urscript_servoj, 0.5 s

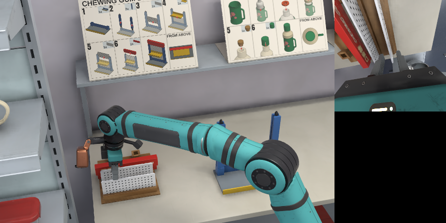R joints -70 25 72 3 79 -44, 348 814 121, -4 8 -100, -92 -39 0, 33. Camera -787 334 1168, 81 20 -55, 21 -98 -4
servoj([-1.2167, 0.4433, 1.2630, 0.0606, 1.3709, -0.7671])
rq_move(178)

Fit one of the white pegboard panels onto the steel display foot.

servoj([-1.2164, 0.4474, 1.2846, 0.0623, 1.3445, -0.7685])
